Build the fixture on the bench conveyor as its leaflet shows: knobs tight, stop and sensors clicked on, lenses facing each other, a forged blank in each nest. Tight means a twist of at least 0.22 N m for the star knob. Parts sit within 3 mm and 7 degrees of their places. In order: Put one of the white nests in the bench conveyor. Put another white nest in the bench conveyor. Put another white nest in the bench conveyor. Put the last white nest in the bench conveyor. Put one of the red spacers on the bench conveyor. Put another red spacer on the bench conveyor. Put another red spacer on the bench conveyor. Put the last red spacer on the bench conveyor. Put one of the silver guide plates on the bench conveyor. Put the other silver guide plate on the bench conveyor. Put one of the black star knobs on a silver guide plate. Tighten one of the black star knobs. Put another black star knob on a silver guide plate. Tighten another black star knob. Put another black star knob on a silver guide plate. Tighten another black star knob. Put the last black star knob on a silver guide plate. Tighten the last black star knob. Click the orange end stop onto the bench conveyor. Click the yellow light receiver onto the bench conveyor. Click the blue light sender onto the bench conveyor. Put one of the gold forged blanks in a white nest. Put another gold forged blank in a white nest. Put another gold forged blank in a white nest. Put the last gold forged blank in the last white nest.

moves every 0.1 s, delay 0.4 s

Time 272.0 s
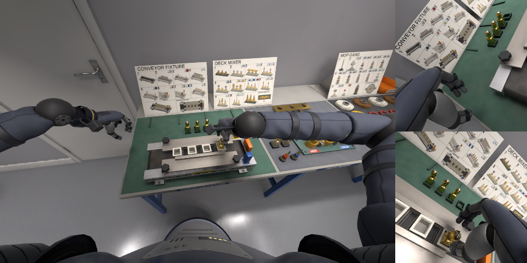C550 R524606337498600500488499599037t514520624i523573626m506573625r490540564l478539556e608555297 L422605339501600500456500410030t515476624i524431626m506431626r490460566l479461559e360550255 E500550

R487507546l500500502e475500516
R488514546
R488521543
R489528538
R492530528501500499500
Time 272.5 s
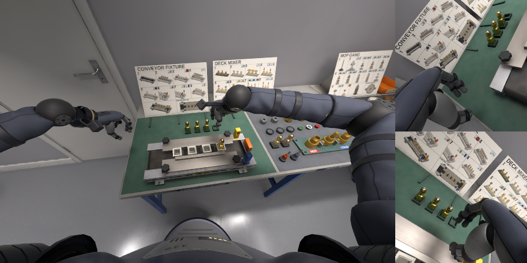C550 R519604358499600500487500599037t515520624i524573626m506573625r490540566l478539558e597553305 L422606339501600500456500410030t515476624i524431626m506431626r490460566l479461559e360551255 E500550

R496527519
R498519509
R500512502
R501505500
hold
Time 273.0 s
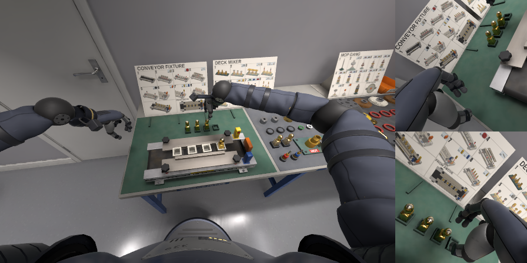C550 R513616378500600499487501599037t515520624i524573626m506573625r490540566l478539559e585560311 L422605339501600500456500410030t515476624i524431626m506431626r490460566l479461559e360550255 E500550

hold
R500506500
R500512500e498502500
R500517499500501500500
R499521500500501501500
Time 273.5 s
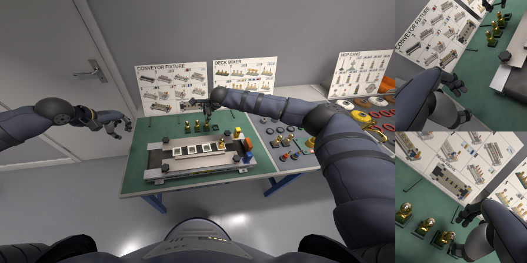C550 R513621380500600500487500599037t515520624i524573626m506573625r490540566l478539559e584562311 L422605339501600500456500410030t515476624i524431626m506431626r490460566l479461559e360550255 E500550

R499524500
R500523500t500501500i500498500m500499500
R500518499t500506499i499495499m500497499
R500513500t500503500i500498500m500498500
R500506500t500507499i499496499m500496499r500500499
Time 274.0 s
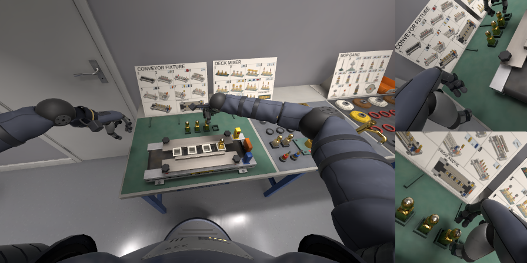C550 R513630380500600500488500599037t515520624i524573626m506573625r490540566l478539559e582567311 L422606339501600500456500410030t515476624i524431626m506431626r490460566l479461559e360550255 E500550

R500502499t500499500i500501500m500500501r500500501
hold
Rt500501500i500497500m500497500
Ri500496500m500494499
Rt500503500i500496500
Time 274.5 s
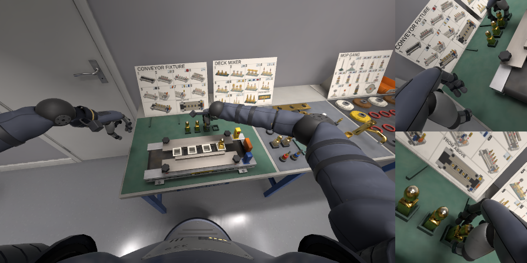C550 R513637380500600500488500599028t515526624i523568625m506569625r490540565l478539559e581571310 L422605339501600500456500410030t515476624i524431626m506431626r490460566l479461559e360550255 E500550

Rt500503500i500496500m500495500r500500499
Ri500495500m500501500
Rt500501500i500499500m500499500
Rt501510498i499496499m500495498r500500498l501500499
Rt501518495i499492497m500491497r500500497l501500497
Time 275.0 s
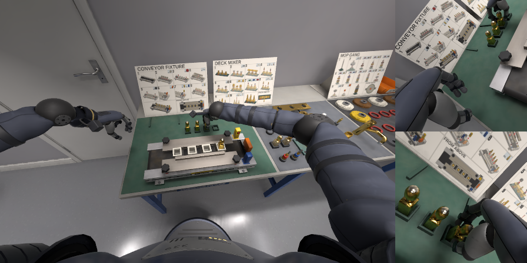C550 R513637380500600500488500599024t515527624i523566625m506565625r490540567l478539559e581571310 L422605339501600500456500410030t515476624i524431626m506431626r490460566l479461559e360550255 E500550

Rt501520494i499490497m500491496r500500497
R500495500t501520494i499488497m499489496r500500497l501500497
R500488500r500500497
R500476500r500500497l500500498e504486502
R500466497t502520493m500490496r500500497l500500498e506481502
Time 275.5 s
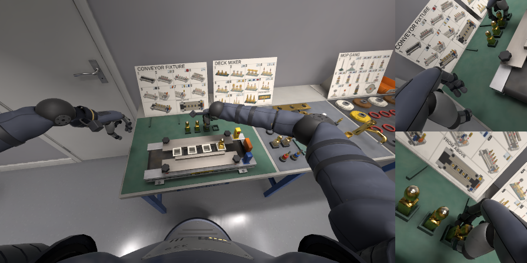C550 R513637379500600500488500599020t515529624i524564625m507564625r490540563l479539557e581571310 L422606339501600500456500410030t515476624i524431626m506431626r490460566l479461559e360550255 E500550

R500458490e511477500
R499456480i498490496r500501497l500501498
R498460468
R497467458
R497478452r500501499l500501499
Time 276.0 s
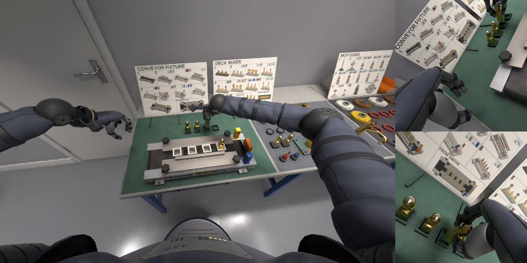C550 R513624378499600500488500599020t515529624i524563626m506564625r490540559l479540554e585563310 L422606339501600500456500410030t515476624i524431626m506431626r490460566l479461559e360550255 E500550

R497488450e511494495
R497495450e509494496
R497499451r499501499l500501499
R497502455
R498503460499501500500
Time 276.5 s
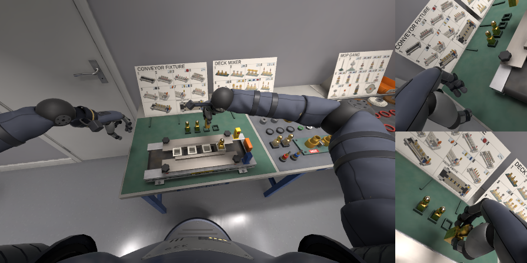C550 R511609353499600501488499599020t515529624i523563625m506564625r490542557l478541552e593557307 L422606339501600500456500410030t515476624i524431626m506431626r490460566l479461559e360550255 E500550

R498505471
R498507483
R499505492
hold
hold
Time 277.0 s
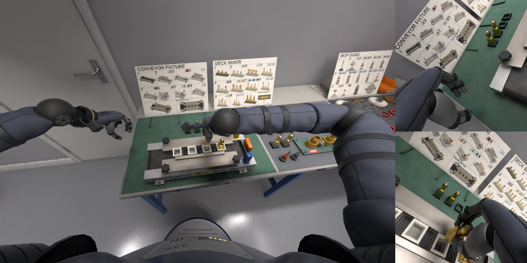C550 R509610333499600500489499599020t515529624i523563625m506564625r490542556l478542551e594558307 L422606339501600500456500410030t515476624i524431626m506431626r490460566l479461559e360550255 E500550

R500501500500499499500
R500504499501498498500
R500507499e498499501
R500510499
R500510500
R500510500
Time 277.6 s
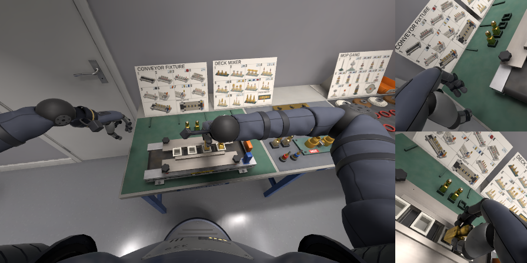C550 R509612331501600501487499599020t515529624i523563625m506564625r490542556l478542551e593560307 L422606339501600500456500410030t515476624i524431626m506431626r490460566l479461559e360550255 E500550

R500510500
R500510500
R500508500
R500505500t503520494r500501500
hold
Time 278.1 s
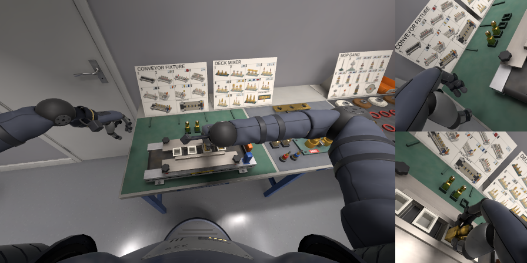C550 R509618331501600501487499599020t515529624i523563625m506564625r490542556l478542551e593562307 L422606339501600500456500410030t515476624i524431626m506431626r490460566l479461559e360550255 E500550

R500500499
hold
hold
Rt501510497i499495498m500495498
Rt500499500i500499500m500499500
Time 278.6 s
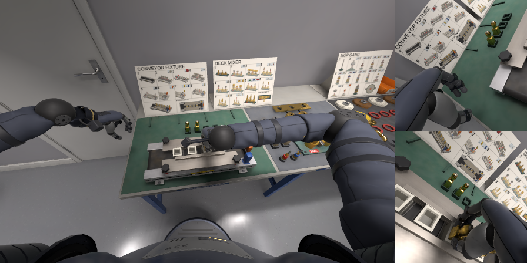C550 R509621331501600501487499599020t516529624i523564625m506564625r490543556l478542551e593564306 L422606339501600500456500410030t515476624i524431626m506431626r490460566l479461559e360550255 E500550

Rt500498500i500501500m500501500
Rt500498500i500503500m500503500
Rt500497500i500504500m500504500
Rt500496500i500505500m500505500r500499502l500499501
R500496500t500497500r500500504l501497503
R500490500r500499503l501498506
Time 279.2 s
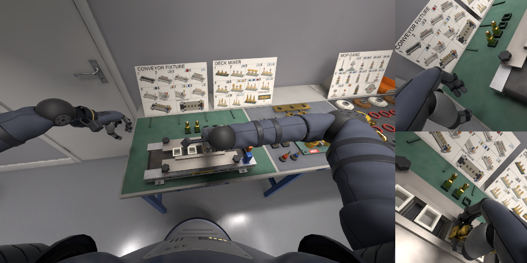C550 R509621331501600501487499599024t515526624i523566625m506566625r490543556l478542551e593564306 L422606339501600500456500410030t515476624i524431626m506431626r490460566l479461559e360550255 E500550

R500479501r500498506l501498505
R500471502t500498500i500502500m500502500l500500502e501482502
R499469509r500501503l500500502e498478503
R496472517m500502500r500500502e497482503
R493481528i500501500r500500502
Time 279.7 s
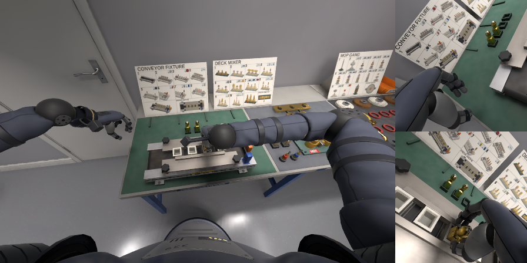C550 R509614331501600501487499599033t515523624i523571625m506571625r490541562l479539556e593561307 L422606339501600500456500410030t515476624i524431626m506431626r490460566l479461559e360550255 E500550

R491490538l500500502
R490497544500501500500
R489500547r500500501l501500501
R490507547500501501500e481501508
R490514546
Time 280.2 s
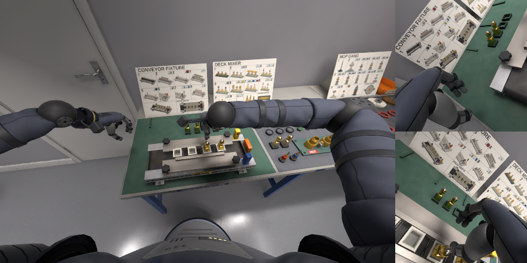C550 R506605343501600500487500599036t515521624i523573625m507573626r490541565l478539558e590555309 L422607339501600500456500410030t515476624i524431626m506431626r490460566l479461559e360550255 E500550

R491521543
R491527539
R494530529
R496527519
R498519509
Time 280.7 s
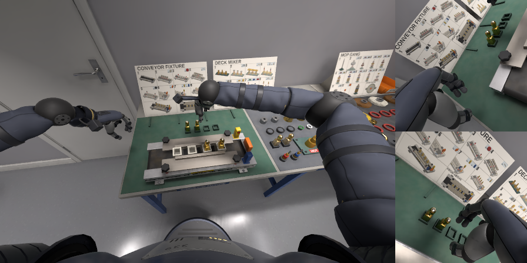C550 R501608369501600499488501599036t515521624i523573625m507573626r490541566l479539559e579556313 L422605339501600500456500410030t515476624i524431626m506431626r490460566l479461559e360550255 E500550

R500512502
R500505500
R500502499
hold
hold
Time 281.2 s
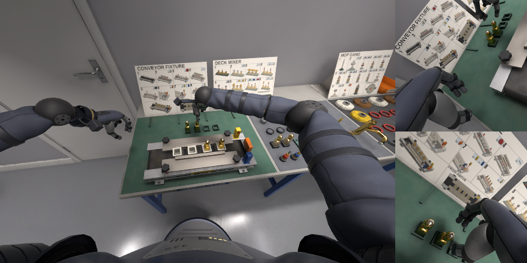C550 R499621378500600500488500599037t515521624i523573625m507573626r490541566l479539559e573563314 L422605339501600500456500410030t515476624i524431626m506431626r490460566l479461559e360550255 E500550

R501505500
R501511500e498502500
R500518500
R500521500
R500524499
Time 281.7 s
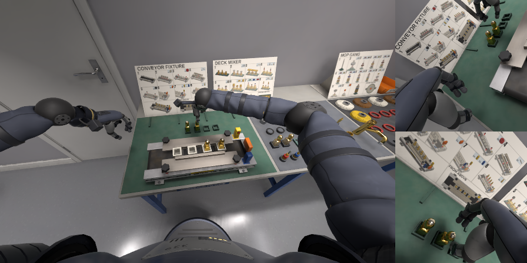C550 R499623378500600500488500599037t515521624i523573625m507573626r490541566l479539559e573564314 L422605339501600500456500410030t515476624i524431626m506431626r490460566l479461559e360550255 E500550

R500523500500499501500t500502501i500497500m500497500
R501519500t500504500m500497499
R501513500t500502500i500498500m500498500
R500506500
hold
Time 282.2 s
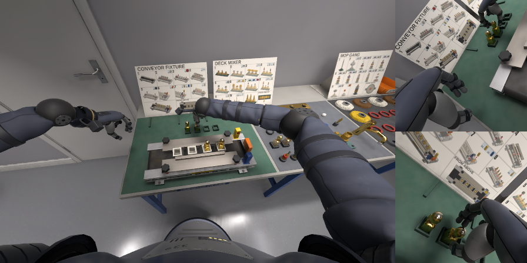C550 R499635378500600500487500599034t515522624i523571625m506571625r490541566l479539559e571570313 L422606339501600500456500410030t515476624i524431626m506431626r490460566l479461559e360550255 E500550

hold
Rt500503500i500496500m500495500
Rt500504500i500495500
Rt500504500i500495500m500494500
Rt500504500i500495500m500494500
Rt500504500i500497500m500499500
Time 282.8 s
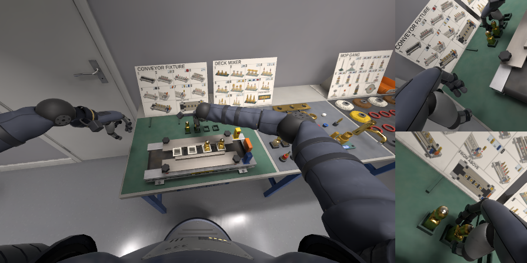C550 R499637378500600500487500599030t515524624i523569625m506569626r490541566l479539559e571572313 L422606339501600500456500410030t515476624i524431626m506431626r490460566l479461559e360550255 E500550

Rt500504499i500498499m500498498
Rt501512497i499495498m499494497r500500498l500500498
Rt502519494i499491497m499490496r500500497
R500499500t502520493i499490497m499489496r500500497l501500497
R500495500i499489497m500489496r500500497
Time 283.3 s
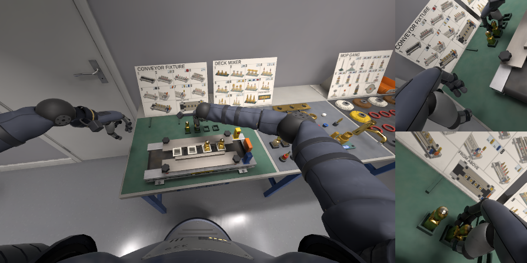C550 R499637378500600500487500599022t515528625i524565626m507565626r490541566l479539559e571572313 L422606339501600500456500410030t515476624i524431626m506431626r490460566l479461559e360550255 E500550

R500488500t501520494r500500497l501501498
R500476499i498489497r500500497l500500498e504485503
R500465497r500500497l500500498e506481503
R499458489e509479502
R498456480t502520493r500501497l500501498e509477502
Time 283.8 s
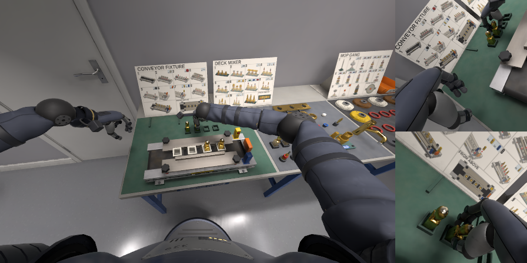C550 R499636378500600500487500599020t515529624i524564625m506564625r490541562l479539556e571571313 L422606339501600500456500410030t515476624i524431626m506431626r490460566l479461559e360550255 E500550

R497460468e512479500
R496467458e511484499
R495479452r499501498l500501498e507489499
R494489450
R494496450
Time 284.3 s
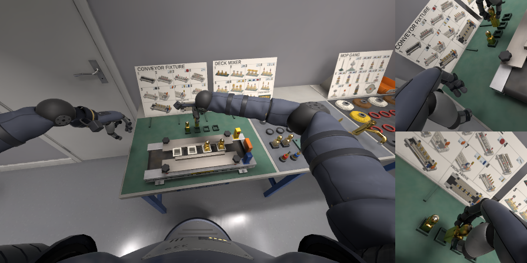C550 R498615369499600501488499599020t515529624i523564625m507564625r490541558l479541553e577560313 L422606339501600500456500410030t515476624i524431626m506431626r490460566l479461559e360550255 E500550

R495499451499501500500
R495501454e496502501
R495503460e493501502
R497506471
R498507482
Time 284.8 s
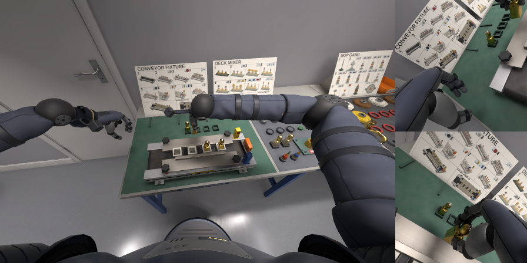C550 R495608346499600501488499599020t515529624i523564625m507564625r490542556l478542551e580558313 L422606339501600500456500410030t515476624i524431626m506431626r490460566l479461559e360550255 E500550

R499504492
hold
R500500499499500499500
hold
hold
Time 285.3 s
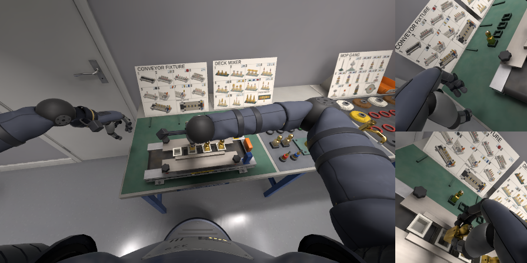C550 R493611330499600500488500599020t515529624i523564625m507564625r490542556l478542551e577560314 L422606339501600500456500410030t515476624i524431626m506431626r490460566l479461559e360550255 E500550

R500502500502500501500
R500505500503501502500
R500509499
R500512499
R500514500
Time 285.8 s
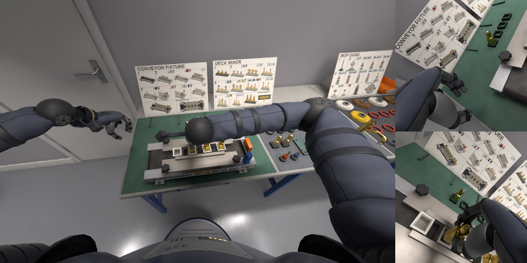C550 R493612329500600501488499599020t515529624i523564625m507564625r490542556l478542551e577560314 L422606339501600500456500410030t515476624i524431626m506431626r490460566l479461559e360550255 E500550

R500514500
R501511499
R501506499
R500503500
hold
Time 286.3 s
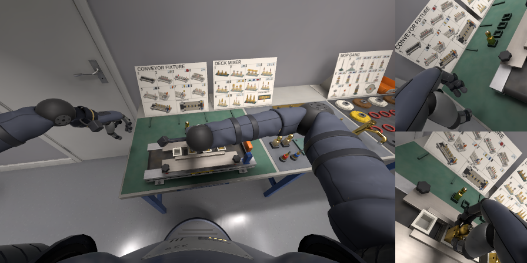C550 R493618329499600502489498599020t515529624i523564625m507564625r490542556l478542551e577565313 L422606339501600500456500410030t515476624i524431626m506431626r490460566l479461559e360550255 E500550

hold
Rt502515496i499492498m499492497r500501500
Rt501505499i500497499m500497499
Rt500499500i500501500m500501500r500499500
Rt500498500i500502500m500502500r500499500
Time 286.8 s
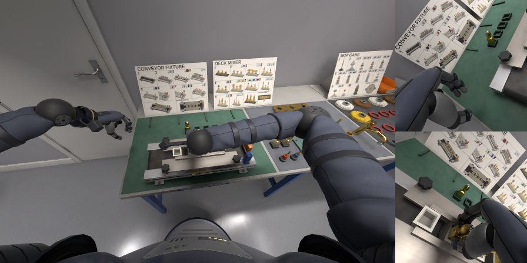C550 R493621329498600502489498599023t515527624i524565626m507565626r490542556l478542551e577566313 L422606339501600500456500410030t515476624i524431626m506431626r490460566l479461559e360550255 E500550

Rt500497500i500503500m500503500
R500499500t500496500i500504500m500504500
R500494500t500496500i500505500m500505500r500499502l500499503e498494501
R501487500r500499506e501488502
R500476500t500497500i500504500m500504500r500499505l501498506
R500464502l501499503
R498456509r500501504
R498454516l500500502
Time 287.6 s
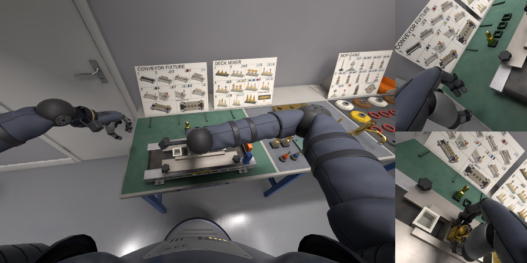C550 R493618329498600502489498599033t515523624i524570626m507571626r490541558l478541553e577563313 L422606339501600500456500410030t515476624i524431626m506431626r490460566l479461559e360550255 E500550

R496460523e497475502
R495469528500500499500r500500502
R494482531l500500502
R494495532499499500500r500499501
R494507532l501500501
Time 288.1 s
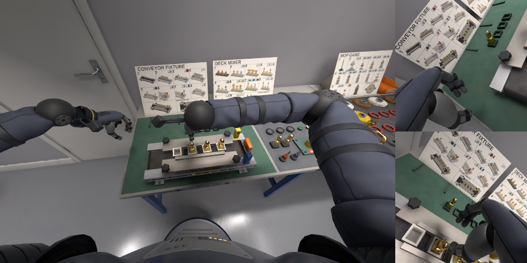C550 R492596336499600502489498599037t515521624i524573626m507573626r490541564l478539558e576551314 L422606339501600500456500410030t515476624i524431626m506431626r490460566l479461559e360550255 E500550

R495517532500500500500
R495527531e490512502
R495534531e488514502
R495538531
R494539531500500500500 L500500500
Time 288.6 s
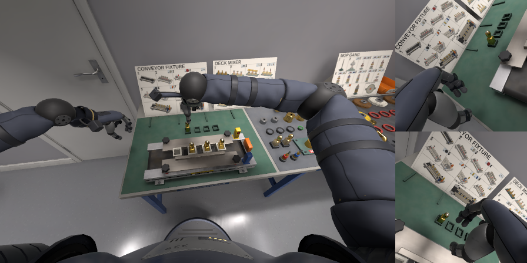C550 R489595353500600500488500599037t515521624i524573626m507573626r490540566l479539559e572551315 L422606339501600500456500410030t515476624i524431626m506431626r490460566l479461559e360550255 E500550

R495537529
R496532525
R497523518501500500500
R498515511
R499507504
